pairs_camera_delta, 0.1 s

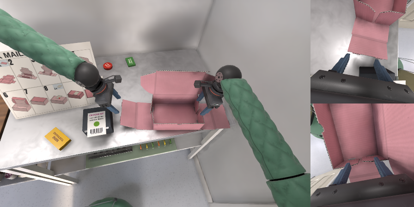R 221 12 727, -23 53 82, -7 -85 53, 69. L -180 3 708, 32 50 80, 3 84 -54, 72. Base. Camera 689, 6 -54 -84

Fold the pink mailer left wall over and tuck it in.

R: position x=-1 y=+7 z=+9 rotation rx=-0.6 ry=+0.0 rz=+0.1 grip=+1 | L: position x=+2 y=+15 z=+26 rotation rx=-0.3 ry=+0.6 rz=+0.0 | base forward=+0 left=+0 turn_left=+0.0
